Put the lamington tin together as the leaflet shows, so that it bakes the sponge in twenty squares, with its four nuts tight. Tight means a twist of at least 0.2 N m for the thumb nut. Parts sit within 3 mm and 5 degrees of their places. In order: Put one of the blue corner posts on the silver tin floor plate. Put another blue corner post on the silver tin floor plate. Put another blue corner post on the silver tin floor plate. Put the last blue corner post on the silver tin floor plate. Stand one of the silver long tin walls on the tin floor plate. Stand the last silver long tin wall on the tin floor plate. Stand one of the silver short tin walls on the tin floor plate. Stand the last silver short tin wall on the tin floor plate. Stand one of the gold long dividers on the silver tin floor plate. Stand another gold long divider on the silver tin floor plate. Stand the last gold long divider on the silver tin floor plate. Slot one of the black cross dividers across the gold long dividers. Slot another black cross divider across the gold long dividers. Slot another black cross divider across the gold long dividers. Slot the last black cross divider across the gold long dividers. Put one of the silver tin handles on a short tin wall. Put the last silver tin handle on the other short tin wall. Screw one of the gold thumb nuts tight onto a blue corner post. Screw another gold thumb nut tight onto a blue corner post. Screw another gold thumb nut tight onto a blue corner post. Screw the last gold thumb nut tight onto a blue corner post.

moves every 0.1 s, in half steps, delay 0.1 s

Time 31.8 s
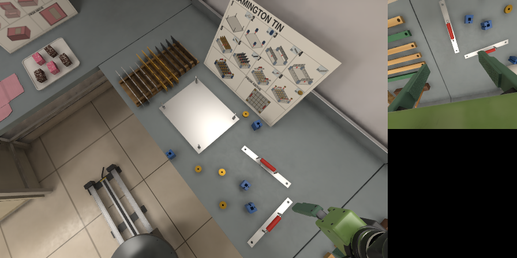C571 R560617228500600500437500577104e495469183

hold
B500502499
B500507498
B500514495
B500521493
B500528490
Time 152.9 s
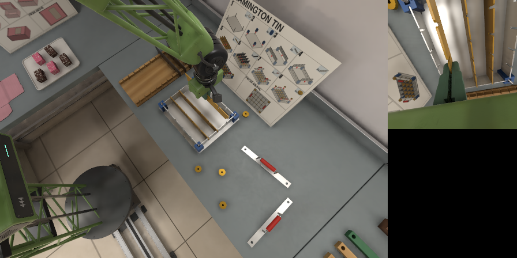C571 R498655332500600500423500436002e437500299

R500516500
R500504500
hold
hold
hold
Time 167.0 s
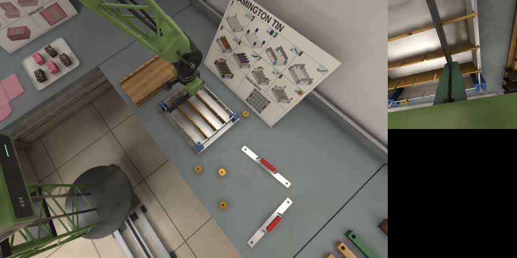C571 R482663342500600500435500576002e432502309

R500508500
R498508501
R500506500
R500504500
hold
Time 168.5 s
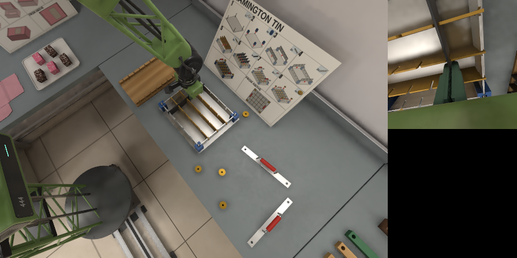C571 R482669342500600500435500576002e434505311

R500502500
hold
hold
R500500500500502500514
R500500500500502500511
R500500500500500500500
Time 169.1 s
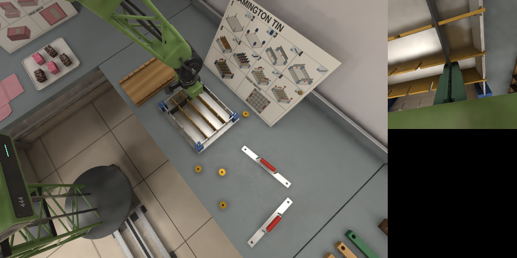C571 R482669342500600500436500577008e434506311

hold
hold
hold
R500496500
R500488500
R500480500
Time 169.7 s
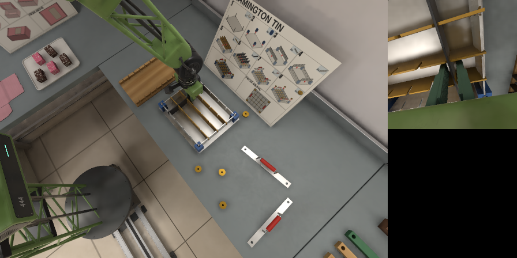C571 R482668342500600500435500576017e434505311

R500472500
R500464500
R498456501
R498454504500496500500
R496458509500492500500
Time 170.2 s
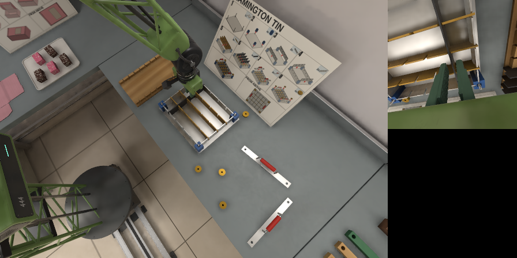C571 R482658342500600500435500576017e429498308

R491472523500482500500
R485482536500472500500
R482494542500468500500
R482500542500466500500
R480502543500466500500
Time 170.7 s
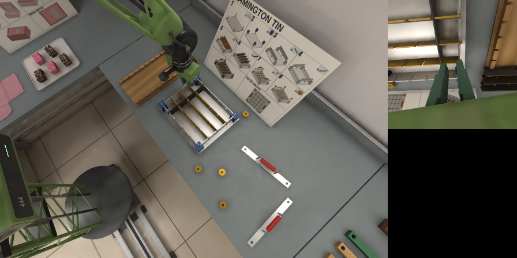C571 R479654350500600500420500560017e425495311

R480500543500466500500
R480500543500468500500
R482500542500468500500
R482500542500466500500
R482498542500466500500
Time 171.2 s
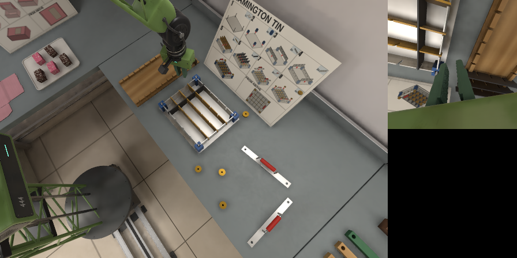C571 R473654362500600500405500530017e420497320

R482498542500468500500
R482500542500468500500
R482500542500466500500
R482500542500466500500
R480500543500468500500
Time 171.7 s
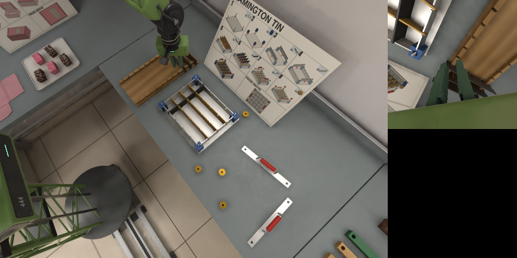C571 R469654373500600500400500502017e417498325

R482502542501468502500
R482502542501466502500
R482502542500466500500
R482500542500468500500
R482498542500468500500
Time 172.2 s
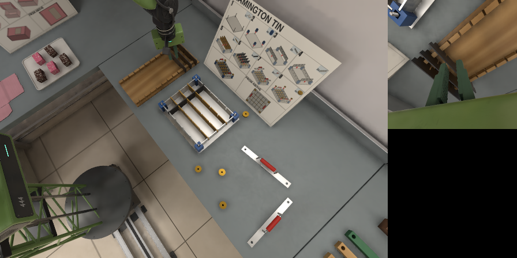C571 R464654384500600500404500472017e413501332

R483498544500466500500
R482500542502466499500
R482506542502468499500
R481510538500470500500
R487524527500478500500
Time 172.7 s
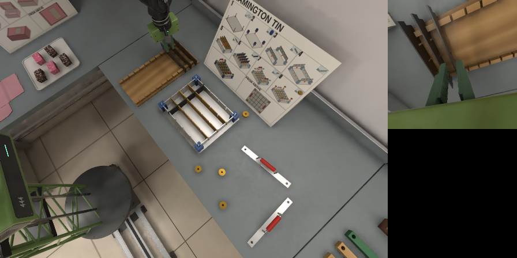C571 R458655396500600500419500442017e408504340

R493538516500488500500
R498544508500494500500
R499544503
R500540500
R500534500
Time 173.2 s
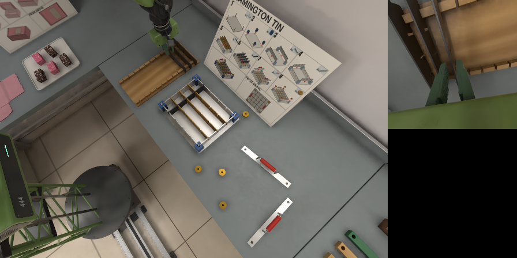C571 R457666398500600500422500437017e410512345

R498524501
R498516501
hold
hold
hold
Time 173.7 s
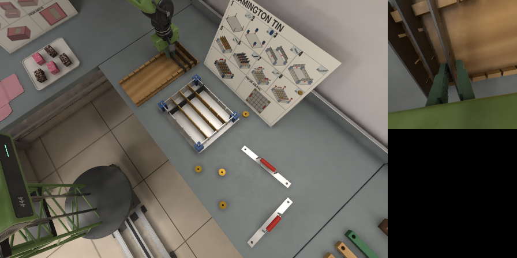C571 R457669399500600500422500437017e411514346

hold
R500500500500500500483
hold
hold
hold
hold
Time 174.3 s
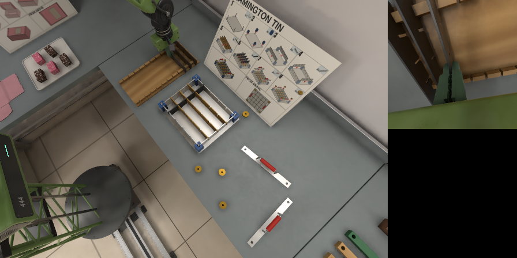C571 R457669399500600500422500437003e411514346

hold
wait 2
R502496499
R502488499
R500478500
R500470500
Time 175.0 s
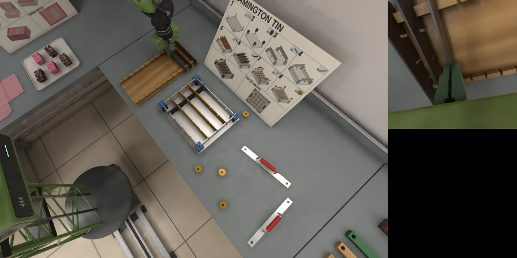C571 R457668398500600500422500437002e411513345

R500462500
R500456500
R500452500
R500452500
R502452499
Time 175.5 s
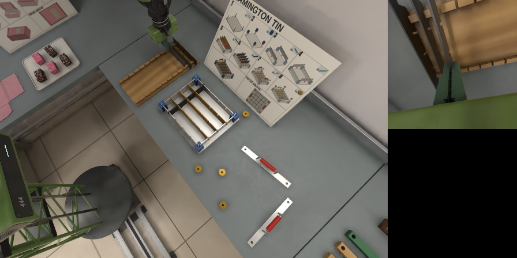C571 R457657398500600500422500437002e407505341

R502452496
R507462481500502500500
R514474470500506500500
R519486462500518500500
R521496458500528500500
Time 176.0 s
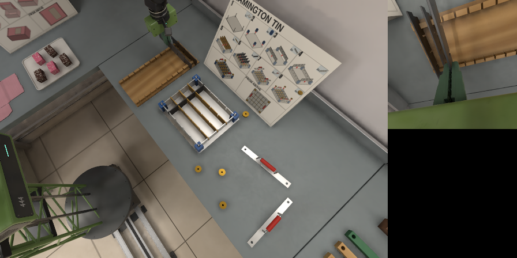C571 R459647394500600500420500440002e407498335

R522500456500532500500
R522500456500534500500
R520500457498534501500
R520500457498534501500
R520498457500534500500
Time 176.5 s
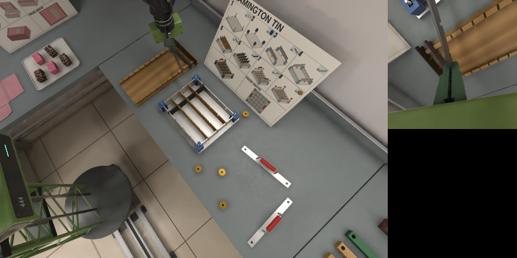C571 R465647384500600500407500464002e411497330

R522498456500534500500
R522500456500534500500
R523502457500532500500
R523500457500532500500
R523500457500534500500
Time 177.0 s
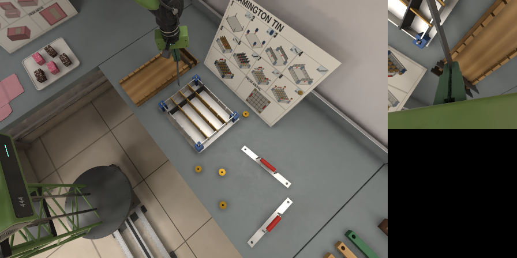C571 R471647371500600501400500497002e416494322

R520500457499534498500
R522498456499534498500
R523498457500534500500
R523498457498534501500
R523498457498532501500
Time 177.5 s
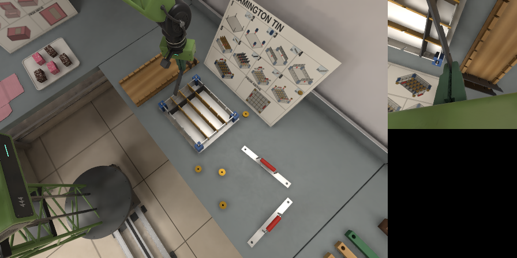C571 R477647359500600500404500529002e420493315

R521498458500532500500
R522500456500534500500
R522500456500534500500
R522500456500534500500
R522500456500534500500
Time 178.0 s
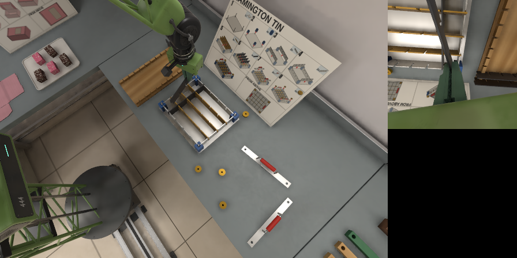C571 R483647348500600500418500557002e424492307

R521502458500534500500
R521502458500530500500
R521504458500520500500
R520510461500510500500
R515524472
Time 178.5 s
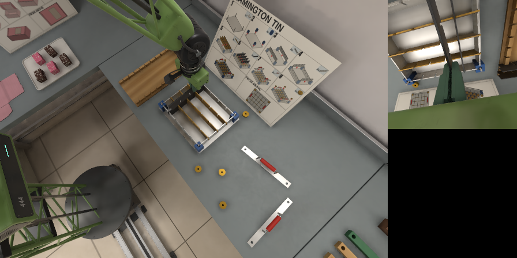C571 R488647337500600500434500575002e428492302

R508536483
R503538493
R501532497
R500522500
R500514500
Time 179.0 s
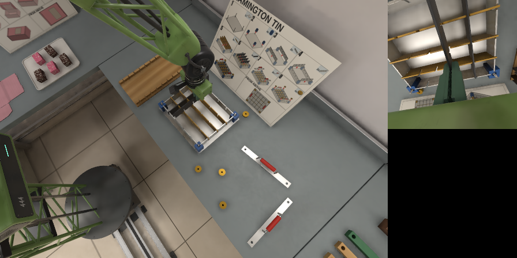C571 R490656333500600500435500576002e433498301

hold
R500502500
hold
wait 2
R499504498
R499506498
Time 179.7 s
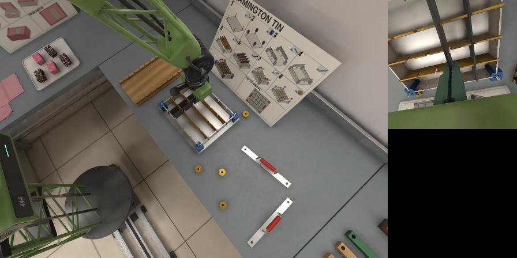C571 R490657333500600500435500576002e434498301

R499508498
R499510498
R500514500
R500514500
R500514500
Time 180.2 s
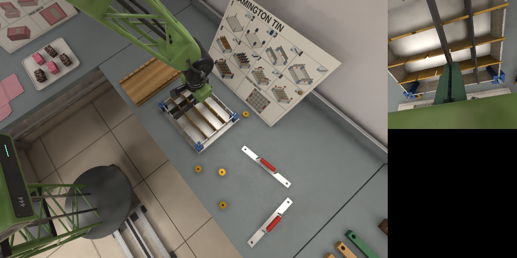C571 R490660333500600500435500576002e435500302

R500514500
R500512500
R500510500
R500510500
R500510500
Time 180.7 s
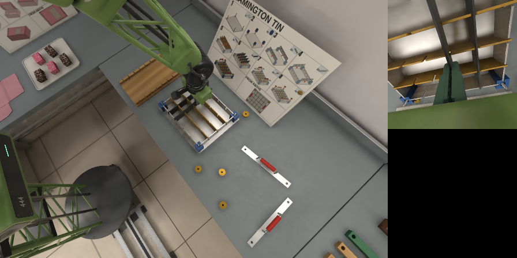C571 R490664333500600500435500576002e437503303

R500508500
R500506500
hold
hold
hold
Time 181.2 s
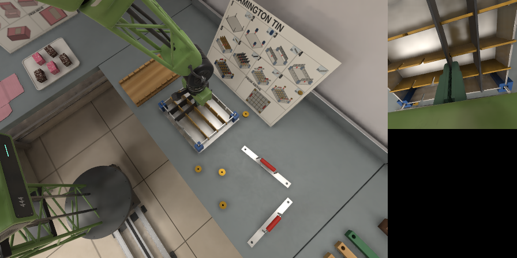C571 R490665333500600500435500576002e437504303

R500504500
R500510500
R500512500
R500512500
R500510500
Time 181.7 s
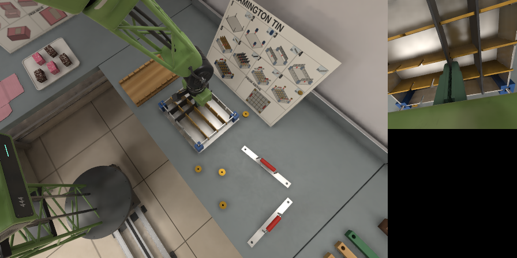C571 R490667333500600500435500576002e438505304

R500508500
R500506500
hold
R500502500
hold
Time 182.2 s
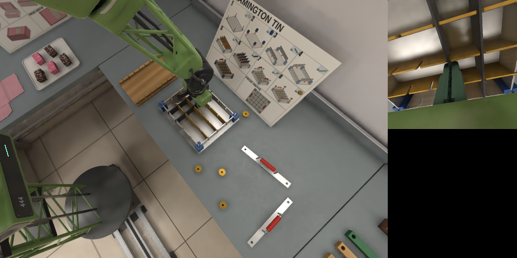C571 R490669333500600500435500576002e439506304

hold
R500502500500502500514
R500502500500502500511
hold
hold
hold
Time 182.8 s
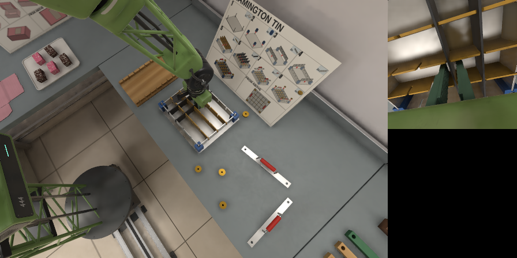C571 R490669333500600500436500577017e439507304

hold
R500494500
R502486499
R501476497
R499468498
R500458500
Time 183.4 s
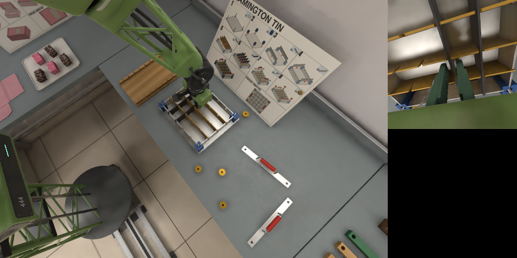C571 R490667333500600500436500577017e438505303

R500450504500498500500
R497452514500496500500
R490462525500492500500
R486480537500482500500
R482490547500472500500
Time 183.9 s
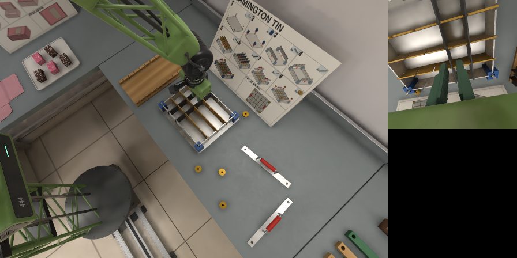C571 R489655336500600500432500573017e431497303

R480498551500468500500
R480500551500466500500
R481500549500466500500
R481500549500466500500
R480502551500468500500
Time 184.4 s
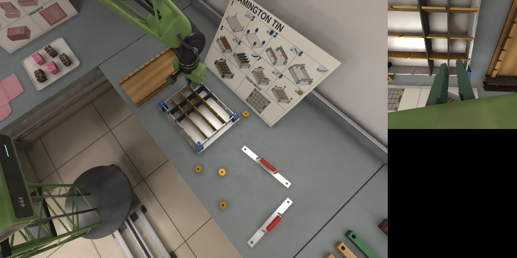C571 R484654348500600500415500552017e427497310

R480500551500468500500
R481500549500466500500
R483500551500466500500
R483502551500468500500
R480502551500468500500
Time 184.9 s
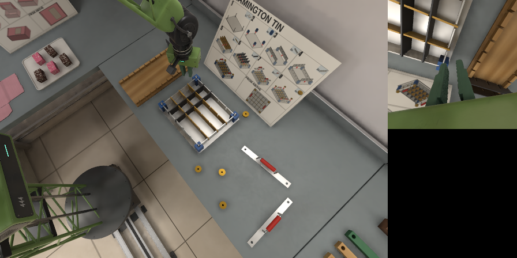C571 R479654363500600500402500521017e422500320

R481500549500466500500
R481500549500466500500
R481500549502468499500
R481500549502468499500
R481498549501466502500
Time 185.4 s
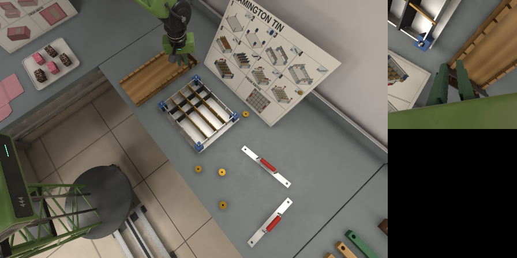C571 R474654375500600500400500493017e419502327

R479500549501466502500
R479500549500468500500
R480500551500468500500
R481502552500468500500
R480502551500466500500
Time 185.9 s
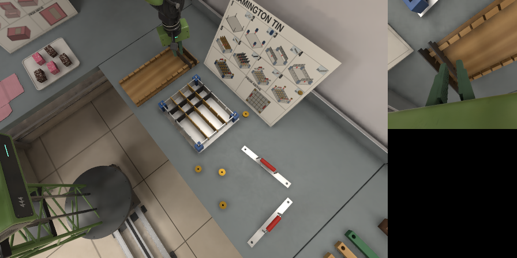C571 R469654388500600500407500463017e414504334

R480500551500466500500
R483504548500470500500
R485518540500478500500
R489532531502488499500
R493544516502494499500
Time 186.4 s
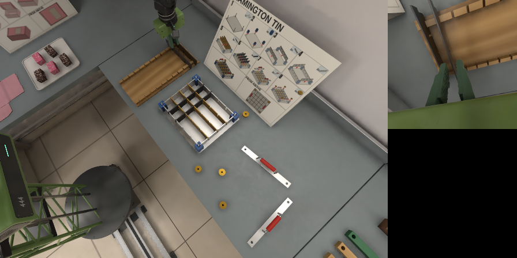C571 R463657402500600500421500438017e411510343

R498550504
R500546500
R500538500
R500524500
R500516500
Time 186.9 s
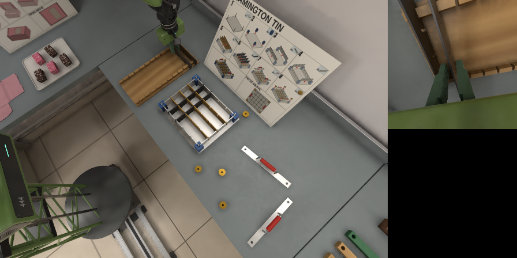C571 R463668403500600500422500437017e413517347

R500510500
hold
hold
hold
R500500500500500500483
R500500500
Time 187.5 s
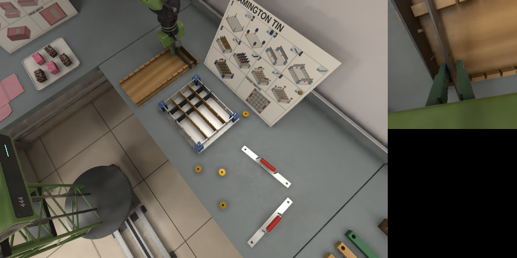C571 R463669403500600500422500437017e413518347

hold
hold
hold
hold
hold
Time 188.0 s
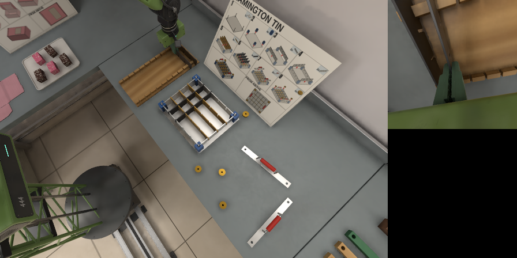C571 R463670403500600501422501437002e413518347

hold
R500494500
R500486500
R500474500
R500466500
R500456500
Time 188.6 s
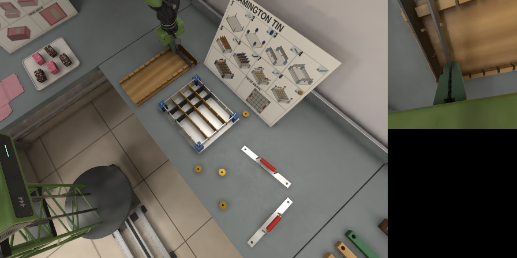C571 R463666403500600500422500437002e413516346

R500448500
R500446500
R502448499
R505450492
R508454483
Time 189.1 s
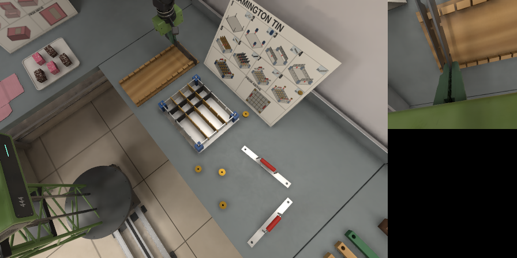C571 R463651403500600501422501437002e409506341

R514470470498502501500
R518484458498506501500
R523496450500518500500
R522498448500528500500
R520498449500534500500
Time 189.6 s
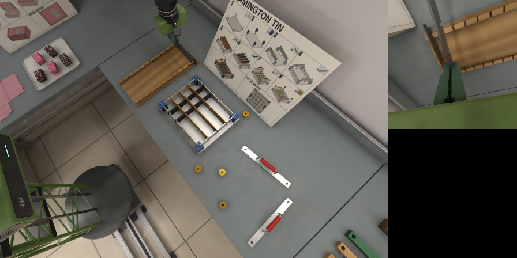C571 R468647392500600500415500447002e412501334

R523500450500534500500
R522500448500534500500
R520500449500534500500
R520498449500534500500
R522500448498532501500
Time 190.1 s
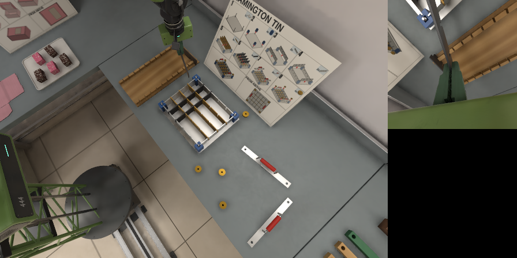C571 R474647378500600501403500476002e416498326

R523500450498532501500
R521500451500534500500
R520498449499534498500
R522498448500534500500
R523500450500534500500
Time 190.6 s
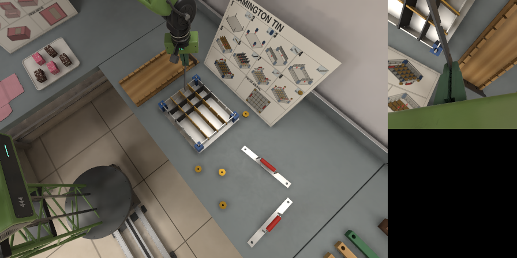C571 R480647365500600500400500507002e420496318

R523500450500534500500
R520500449500532500500
R522500448500532500500
R522500448498534501500
R521500451498534501500
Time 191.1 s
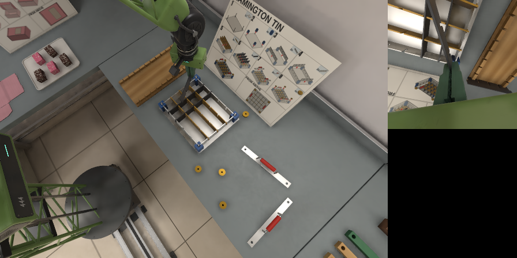C571 R486647351500600500407500538002e425494310

R521500451500534500500
R520498449499534498500
R520500449499534498500
R521500451500532500500
R523500450500532500500
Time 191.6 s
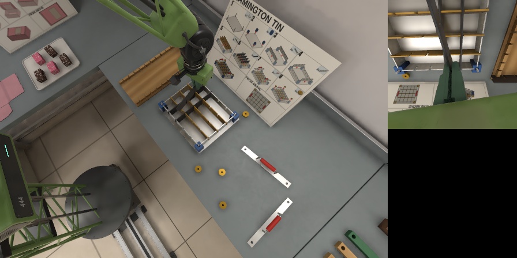C571 R491647338500600500424500564002e429493301

R523500450500532500500
R521502451500522500500
R521506451500510500500
R516522462
R510536475
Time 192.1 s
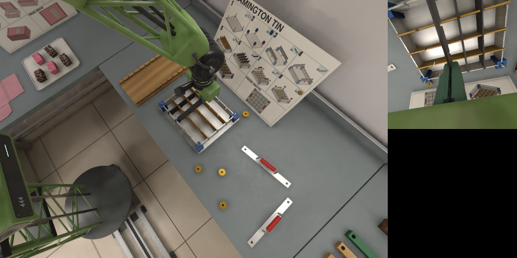C571 R497648326500600500435500576002e433493295

R505540490
R502536496
R502526499
R500518500
hold
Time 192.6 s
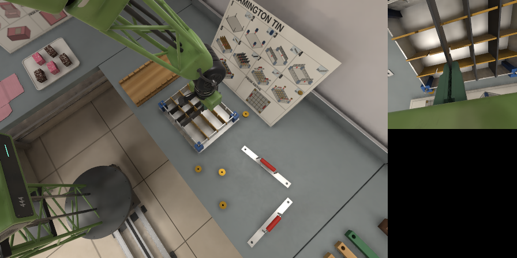C571 R498657324500600500435500576002e438499295

hold
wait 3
R500502500
R500506500
R500510500
R499510498
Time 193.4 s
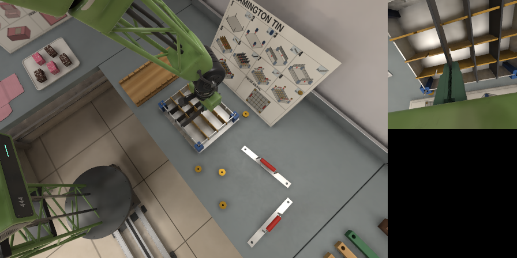C571 R498658324500600500435500576002e439500295

R500512500
R500512500
R500514500
R500512500
R500512500
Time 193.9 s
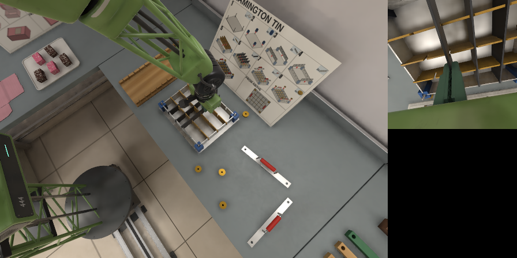C571 R497662324500600500435500576002e440502296

R500510500
R500510500
R500510500
R500508500
R500506500
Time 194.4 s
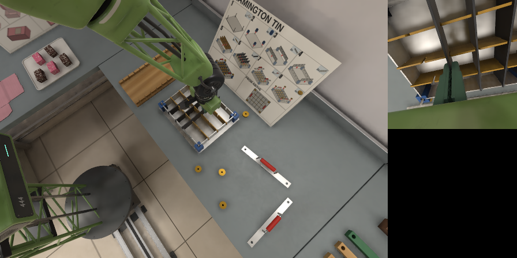C571 R497665324500600500435500576002e441504296

R500504500
hold
hold
hold
R500504500
